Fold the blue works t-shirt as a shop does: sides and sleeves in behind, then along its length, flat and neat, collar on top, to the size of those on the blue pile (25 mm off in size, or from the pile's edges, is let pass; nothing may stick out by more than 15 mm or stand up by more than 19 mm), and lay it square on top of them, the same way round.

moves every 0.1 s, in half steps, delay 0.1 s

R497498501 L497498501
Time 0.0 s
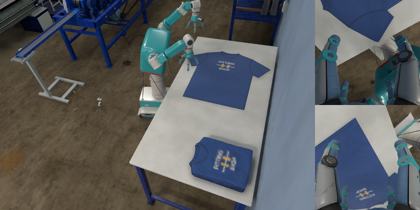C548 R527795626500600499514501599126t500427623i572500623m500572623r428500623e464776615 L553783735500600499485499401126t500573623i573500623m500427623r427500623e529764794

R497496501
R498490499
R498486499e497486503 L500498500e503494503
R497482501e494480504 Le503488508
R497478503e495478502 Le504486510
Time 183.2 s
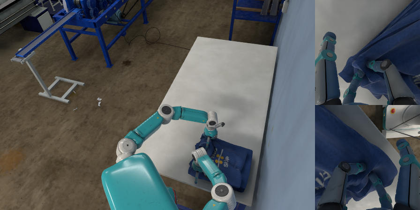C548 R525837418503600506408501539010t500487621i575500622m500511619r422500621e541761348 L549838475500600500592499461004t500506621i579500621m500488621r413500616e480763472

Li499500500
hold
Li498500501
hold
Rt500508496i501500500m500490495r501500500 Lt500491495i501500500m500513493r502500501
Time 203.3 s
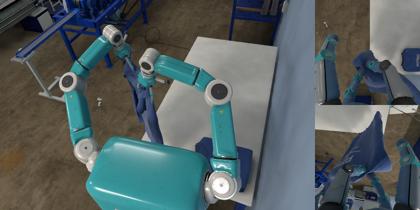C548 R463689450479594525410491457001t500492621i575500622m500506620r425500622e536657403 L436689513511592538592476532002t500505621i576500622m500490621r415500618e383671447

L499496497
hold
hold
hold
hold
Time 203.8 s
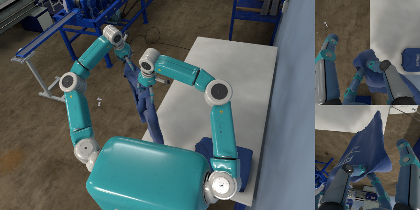C548 R463689450479594525410491457001t500492621i575500622m500506620r425500622e536657403 L436689513511592538592476532002t500505621i576500622m500490621r415500618e383671447

hold
hold
hold
L502496496
hold
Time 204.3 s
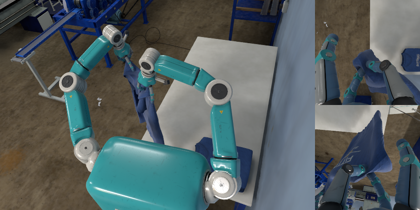C548 R463688450479594525410491457001t500492621i575500622m500506620r425500622e536657403 L436689513511592538592476532002t500505621i576500622m500490621r415500618e383671447

hold
R501496498
hold
hold
hold
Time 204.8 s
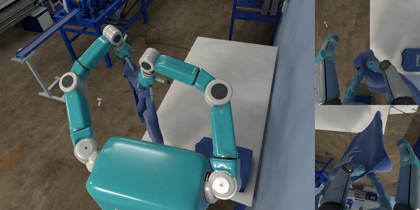C548 R463689450479594525410491457001t500492621i575500622m500506620r425500622e536657403 L436689513511592538592476532002t500505621i576500622m500490621r415500618e383671447

hold
hold
hold
hold
hold
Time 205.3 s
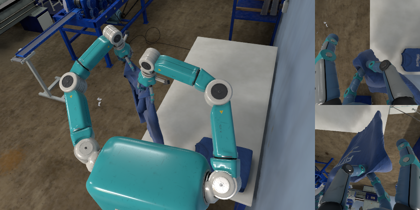C548 R463689450479594525410491457001t500492621i575500622m500506620r425500622e536657403 L436689513511592538592476532002t500505621i576500622m500490621r415500618e383671447

hold
hold
hold
R493498495498506504500 L508498501500508500500
R486500492497512507500 L516500504502516501500
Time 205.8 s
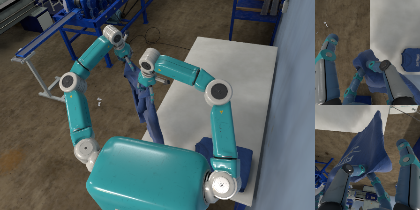C548 R463689450478594525410491457001t500492621i575500622m500506620r425500622e536657403 L436689513512592538592476531002t500505621i576500622m500490621r415500618e383671447

R482502491496514509500 L519502506502518501500
R481502492498516510500 L521500506502518501500
R483502493498516510500 L522500505502516501500
R483500493498514510500 L522500505502516501500
R483500493498514510500 L522500505500518500500
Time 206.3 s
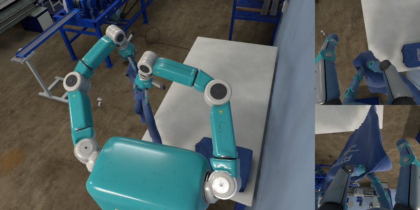C548 R459690449474593526406482471001t500492621i575500622m500507620r425500622e536657403 L442690515517592536596476516002t500505621i576500622m500490621r415500618e387672449

R481502494498514510500 L523500503500518500500
R480502496497514512500 L523500503502518501500
R480500496497516512500 L523502501501518503500
R480500496496516509500 L522500500501516503500
R480502496496514509500 L524500499502516501500
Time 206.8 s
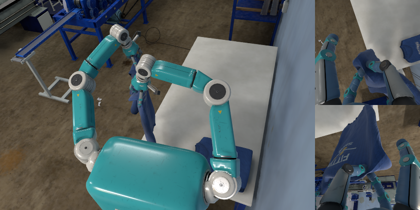C548 R453691449468591528405471485001t500492621i575500622m500507620r425500622e535658403 L448692516522592533597478499002t500505621i576500622m500490621r415500618e392673450

R479502498498514510500 L522500498502518501500
R480502501498514510500 L522502498502518501500
R480500501498514510500 L524500499502518501500
R480500501498516510500 L522500498500518500500
R480500501498516510500 L523500496500516500500
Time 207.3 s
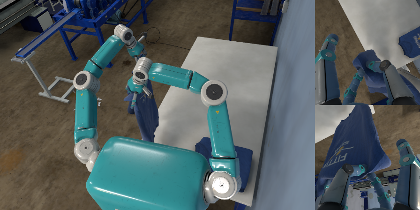C548 R448693449464588530407463499001t500492621i575500622m500507620r425500622e533658403 L455693517526592530596478482002t500505621i576500622m500490621r415500618e397674451

R480502501498514510500 L521500496502516501500
R480504502498514510500e486484488 L522500494502518501500
R481502503498514510500e481462473 L522500494502518501500
R481500503498514510500e476454464 L522500494502518501500
R483500504497516512500e472458463 L521500491502518501500
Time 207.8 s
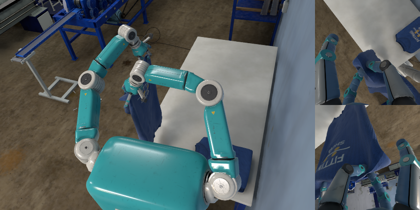C548 R442695451460585534412454512001t500492621i575500622m500506620r425500622e529654400 L462695516530592526592479466002t500505621i576500622m500490621r415500618e402675452

R485500505497516512500e469466466 L518502492501516503500
R486498507498514510500e471474471 L517502494501516503500
Re481486484 L510498496500510500500
R496496498499502502500 L504496495
hold
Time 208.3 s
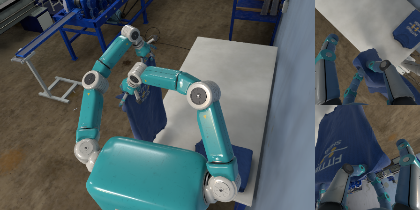C548 R439695453458583537418448523001t500492621i575500622m500506620r425500622e522646392 L466696515532592523587480455002t500505621i576500622m500490621r415500618e407676452

hold
hold
hold
R501498498 L498496499
hold
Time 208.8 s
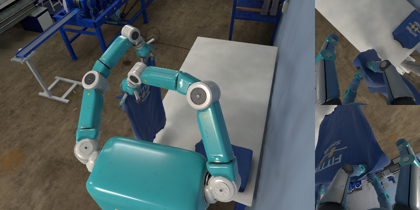C548 R439696453458583536418448523001t500492621i575500622m500506620r425500622e522646392 L466696515532592523587480455002t500505621i576500622m500490621r415500618e407676452

hold
hold
hold
hold
hold
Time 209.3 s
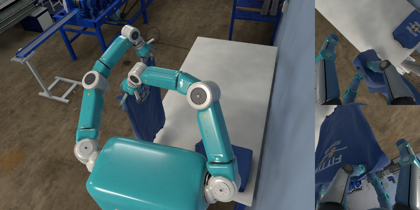C548 R439696453458583536418448523001t500492621i575500622m500506620r425500622e522646393 L466696515532592523587480455002t500505621i576500622m500490621r415500618e407676452

hold
hold
hold
hold
hold
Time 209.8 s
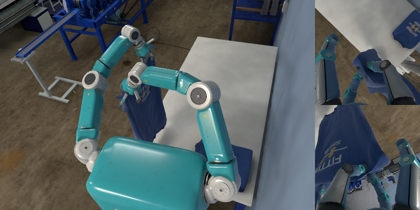C548 R439696453458583536418448523001t500492621i575500622m500506620r425500622e522646393 L466696515532592523587480455002t500505621i576500622m500490621r415500618e407676452

hold
hold
hold
hold
hold
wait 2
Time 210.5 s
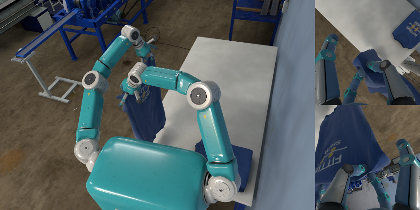C548 R439696453458583536418448523001t500492621i575500622m500506620r425500622e522646393 L466696515532592523587480455002t500505621i576500622m500490621r415500618e407676452

hold
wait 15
R502512496 L502512496
R503528493501502498500e498494495 L505528493
R505536493e493490491 L505534493
R505534493e494490489 L505532493
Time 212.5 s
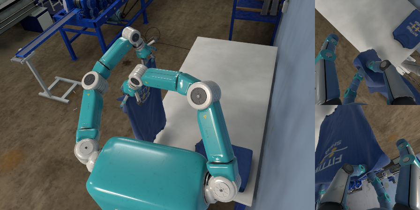C548 R440699452458583537418448523001t500492621i575500622m500506620r425500622e522646392 L466699515532592523587480455002t500505621i576500622m500490621r415500618e405678453

R513530488e502490490 L513530490
R523528486e511488489 L523528486
R529526486e515486489 L529526486
R528524485e512486486 L528524485
R526524485e507484483 L526526485
